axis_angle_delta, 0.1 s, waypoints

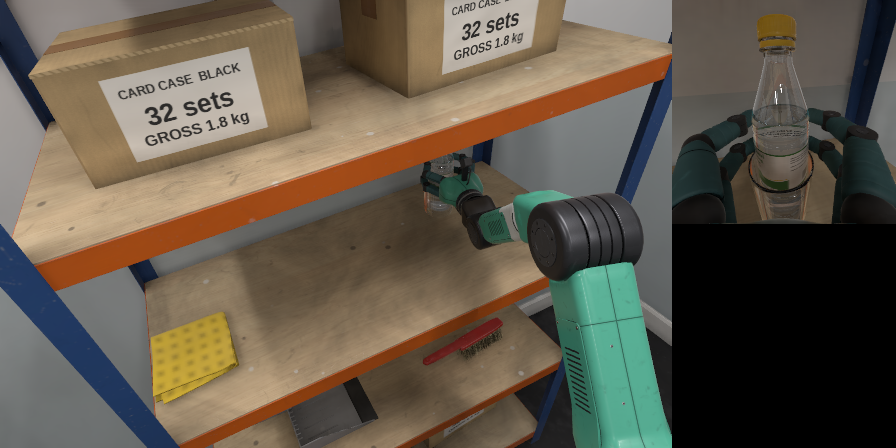R 424 -650 130, 54 -84 -1, -84 -54 0, 51, tips 18 -36 146, 18 31 146, -18 31 146, -18 -36 146. Camera 272 243 691, 36 -69 -62, -92 -37 -12

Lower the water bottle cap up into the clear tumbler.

position: 0.0 0.1 -0.4; rotation: 0.09 0.64 0.76 0.7; gripper: 3.6; thumb: 0.0 3.0 -0.9; index: 0.0 -4.2 -1.8; middle: 0.0 -4.2 -1.8; ring: 0.0 4.5 -1.8
